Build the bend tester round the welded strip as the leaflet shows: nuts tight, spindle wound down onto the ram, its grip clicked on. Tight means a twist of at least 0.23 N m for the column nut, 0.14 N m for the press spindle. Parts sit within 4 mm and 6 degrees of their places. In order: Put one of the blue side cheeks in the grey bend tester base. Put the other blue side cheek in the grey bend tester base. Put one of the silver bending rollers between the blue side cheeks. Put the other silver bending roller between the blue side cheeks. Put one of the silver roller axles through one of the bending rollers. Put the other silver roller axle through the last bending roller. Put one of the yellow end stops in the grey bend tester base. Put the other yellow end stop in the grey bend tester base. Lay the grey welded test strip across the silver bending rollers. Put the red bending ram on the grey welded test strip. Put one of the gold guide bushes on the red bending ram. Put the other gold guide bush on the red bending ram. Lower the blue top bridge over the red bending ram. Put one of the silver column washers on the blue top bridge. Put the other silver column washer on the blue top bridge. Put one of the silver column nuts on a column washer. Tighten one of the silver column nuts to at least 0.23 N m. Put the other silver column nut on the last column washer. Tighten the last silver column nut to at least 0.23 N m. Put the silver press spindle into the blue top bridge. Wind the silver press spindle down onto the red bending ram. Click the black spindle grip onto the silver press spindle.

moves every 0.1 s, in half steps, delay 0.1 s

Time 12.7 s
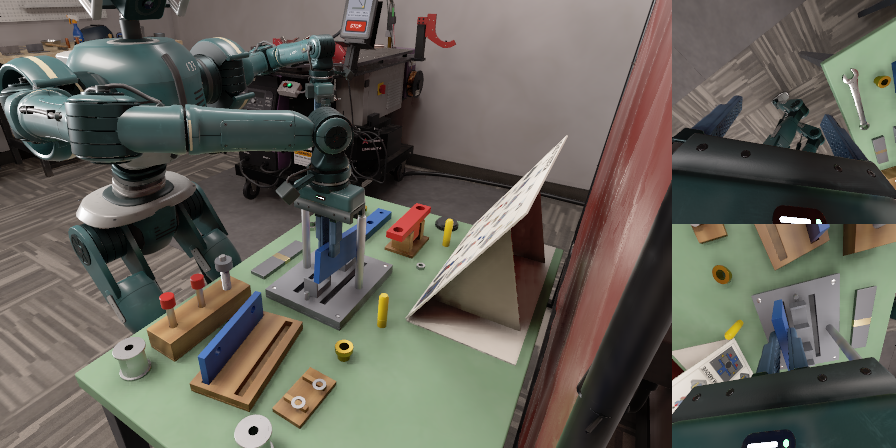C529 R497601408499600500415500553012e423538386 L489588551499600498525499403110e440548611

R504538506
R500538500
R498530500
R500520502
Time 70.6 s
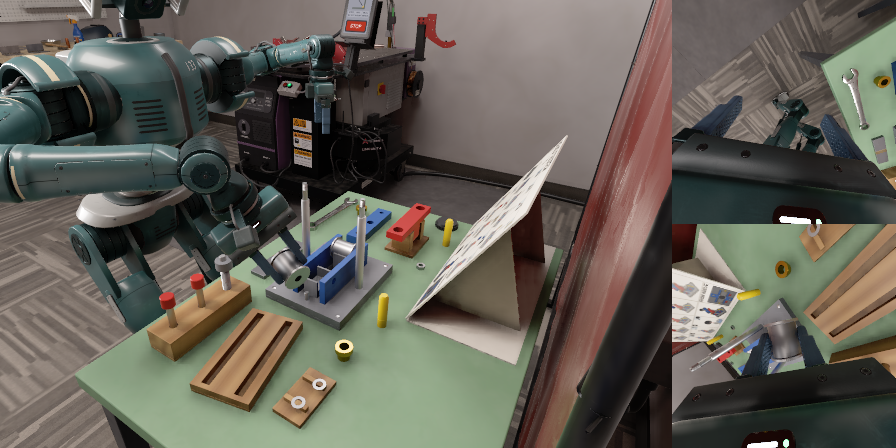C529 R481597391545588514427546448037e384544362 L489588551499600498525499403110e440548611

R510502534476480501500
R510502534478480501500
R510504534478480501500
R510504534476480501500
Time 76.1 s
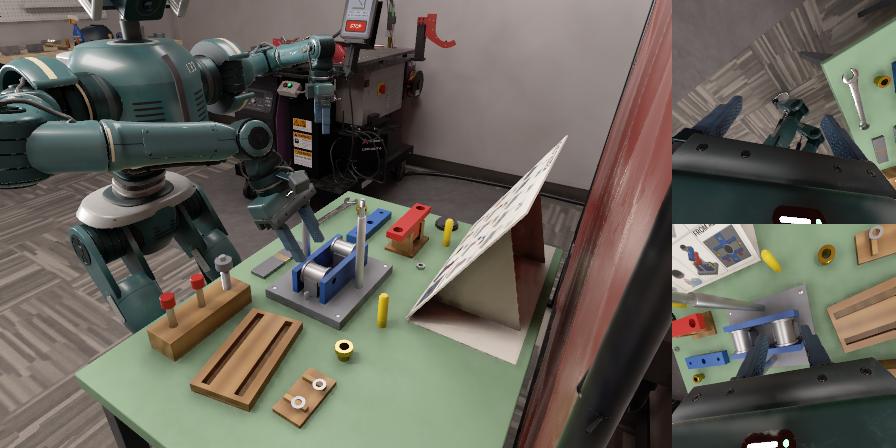C529 R485598408543590496447522418046e398539368 L489588551499600498525498403110e440549611

R469486481518522503500
R469492483520524503500
R469494483520524503496
R469494485522524503495
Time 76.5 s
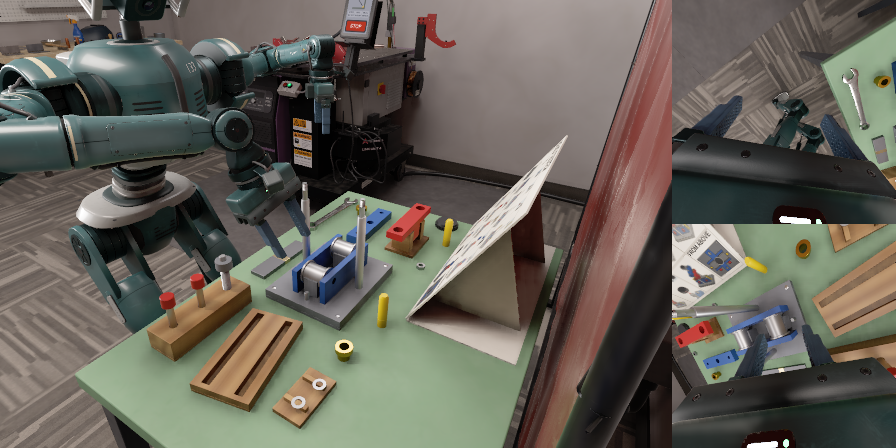C529 R478594404541591502433531432049e390539364 L489588551499600498525498403110e440549611

R469494485522524503500e459500488
R469494485522524503500
R471492485520524503500
R471494483520524505500
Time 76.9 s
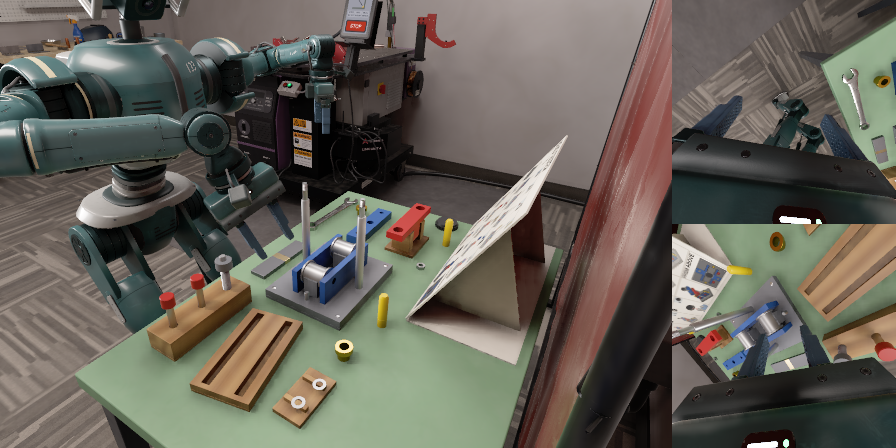C529 R471592401540591510422539452044e381540362 L489588551499600498525498403110e440549611

R469494483522524505500
R469492483522524503500
R471492485522524503500
R471494485522526503503
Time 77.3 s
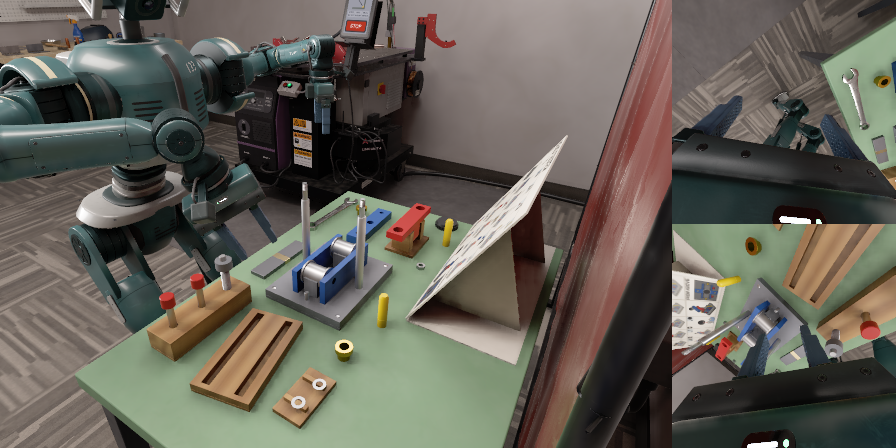C529 R465590397540590517414543474044e371542360 L489588551499600498525498403110e440549611

R471496483520526503500
R471496483520524503495
R471496483522524503500
R469496483522524503500
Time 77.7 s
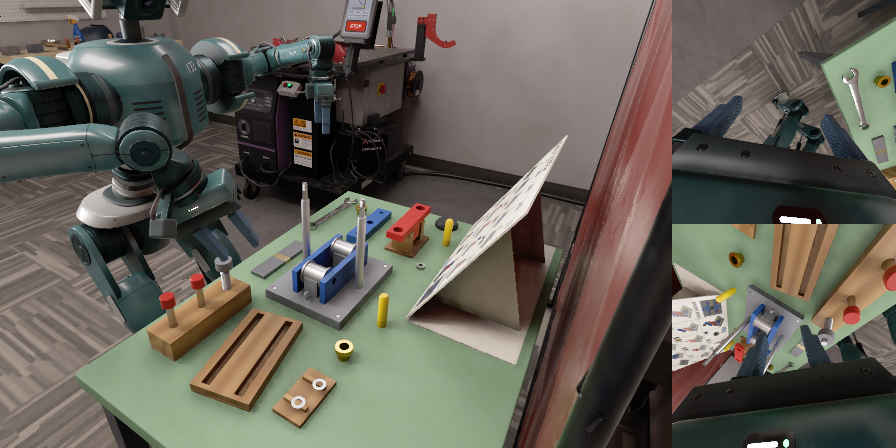C529 R459589393542588524410543499042e361544360 L489588551499600498525498403110e440549611

R467498483522524505500
R467500485522524505500
R467502485520524503500
R465504484520524503503
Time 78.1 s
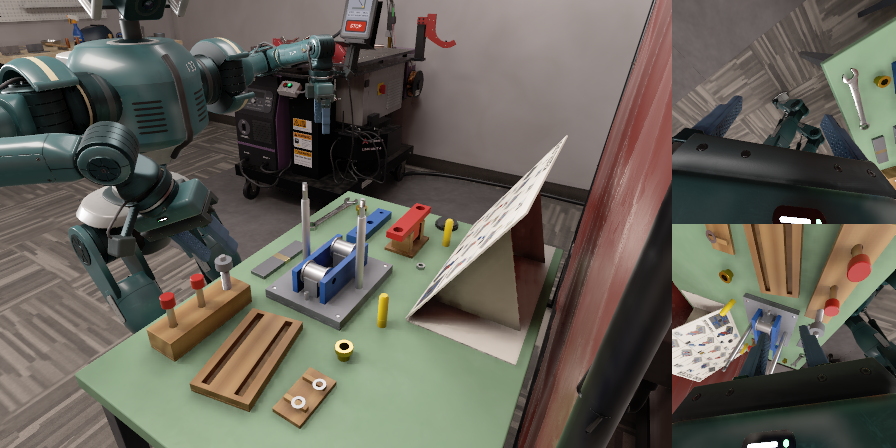C529 R452588390545584531411539524042e351545361 L489588551499600498525498403110e440549611

R463506484522524503500
R463506484522524503496
R461506484522524503500
R461508486520524503500
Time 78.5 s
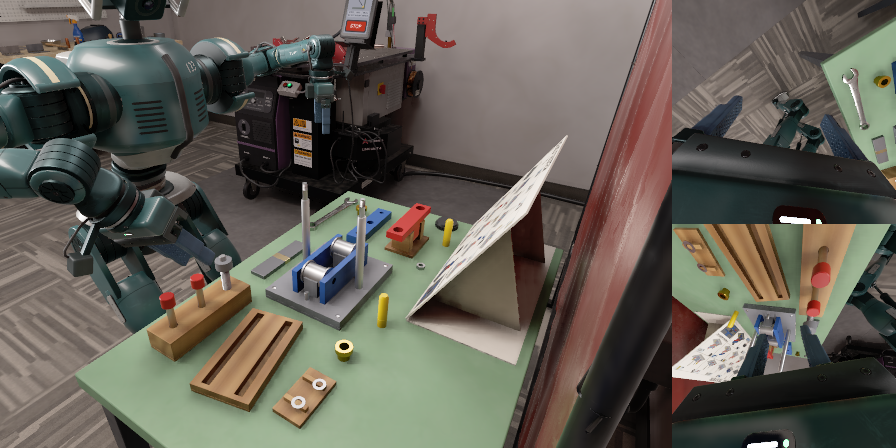C529 R444589386549579536417531546042e339547364 L489588551499600498525498403110e440549611

R463508484520524503500
R461508482522524503500
R461510484522524503500
R463508484522524503500
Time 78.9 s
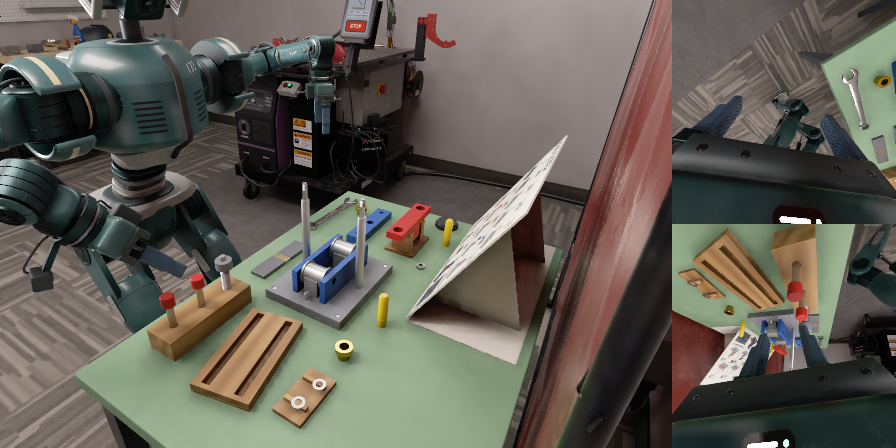C529 R436591382555574538427520565041e329548369 L489588551499600498525498403110e440549611

R463508484522524505503
R465508484520524505500
R471512487518522503495
R482520493516518501500
